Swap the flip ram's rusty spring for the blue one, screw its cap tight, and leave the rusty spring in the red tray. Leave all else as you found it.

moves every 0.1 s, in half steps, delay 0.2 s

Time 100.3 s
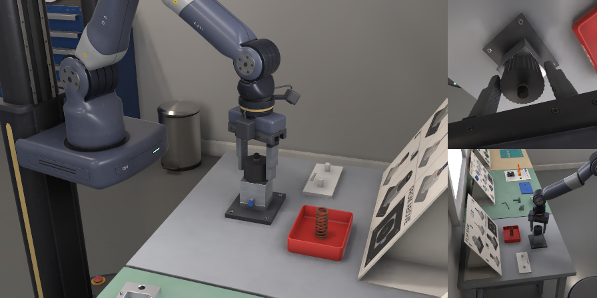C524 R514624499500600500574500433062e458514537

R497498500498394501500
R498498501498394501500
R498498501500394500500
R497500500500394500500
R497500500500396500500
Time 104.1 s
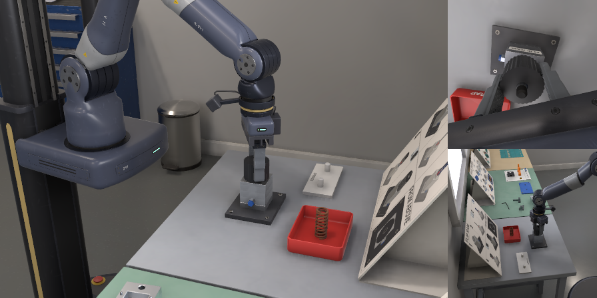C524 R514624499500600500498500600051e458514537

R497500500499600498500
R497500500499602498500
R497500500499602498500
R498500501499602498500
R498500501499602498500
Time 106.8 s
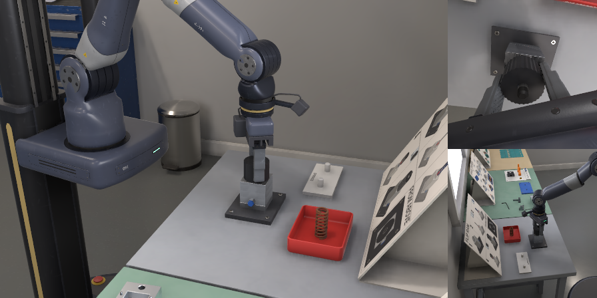C524 R514624499500600500510500400052e458514537

R498432501
R498412501
R497402500
R497406500
R497426500
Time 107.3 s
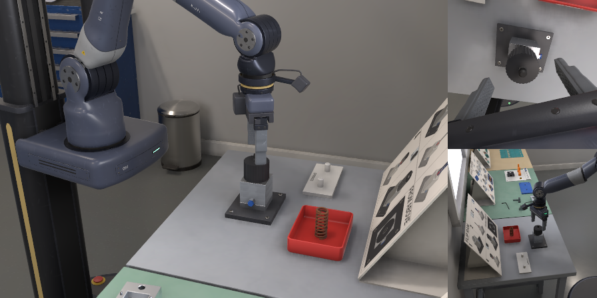C524 R514610499500600500511500401090e453510541

R498452501
R500476500
hold
hold
hold
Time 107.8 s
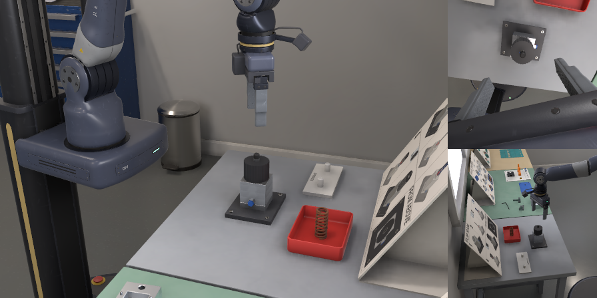C524 R514593499500600500511500401090e448507545

hold
hold
hold
hold
hold
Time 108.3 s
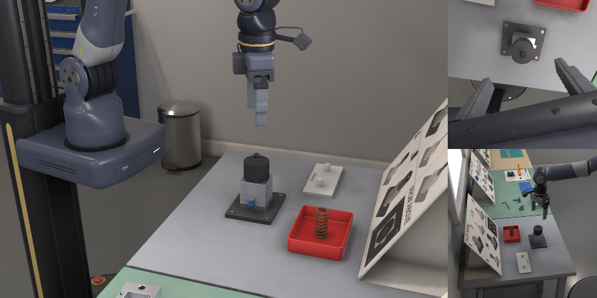C524 R514593499500600500511500401090e448507545

hold
hold
hold
hold
hold
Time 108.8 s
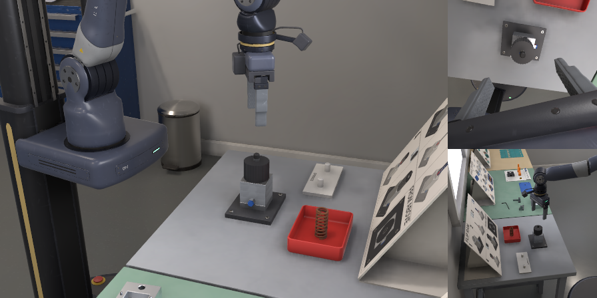C524 R514593499500600500511500401090e448507545

done
